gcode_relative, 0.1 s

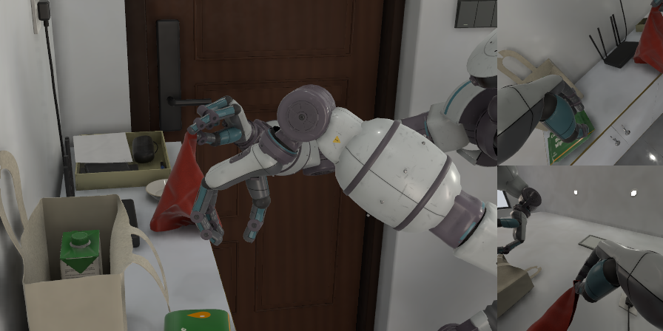R 891 22 1195, 88 48 -7, -8 28 96, 0, tips 22 49 151, 25 66 153, 9 56 79. L 863 356 1130, 0 0 -100, -96 26 0, 34, tips 21 -31 153, 30 -85 155, 6 -85 154. Camera 1044 1404 1679, -18 -91 -37, -98 19 1

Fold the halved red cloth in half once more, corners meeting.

T1 G91 G1 X-1.9 Y8.9 Z2.3 A-0.4 B0.8 C1.7 S0.0
